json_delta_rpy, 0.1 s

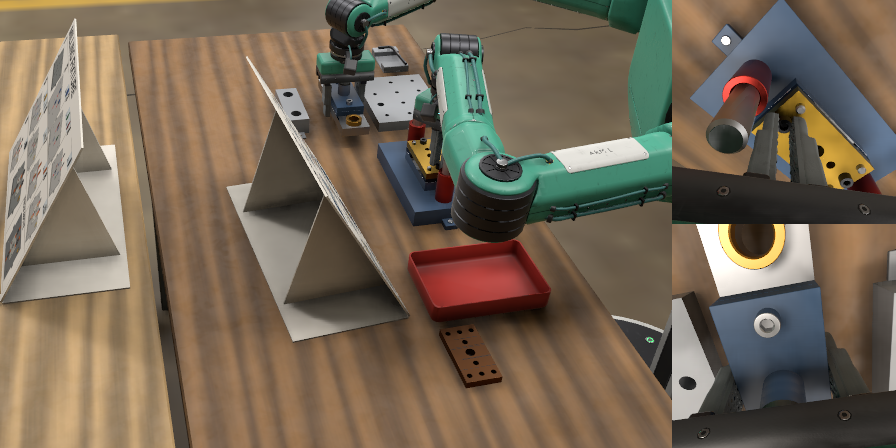R 701 -142 29, 0 0 -100, 92 39 0, 56. L 489 99 88, 1 0 -100, 86 -51 1, 11. Camera 508 1461 958, 9 -79 -61, -99 -16 5

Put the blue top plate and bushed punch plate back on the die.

{"right": {"grip": 0.42}, "left": {"rotation": {"roll": -0.1, "pitch": 0.0, "yaw": -12.0}, "grip": 0.00}}
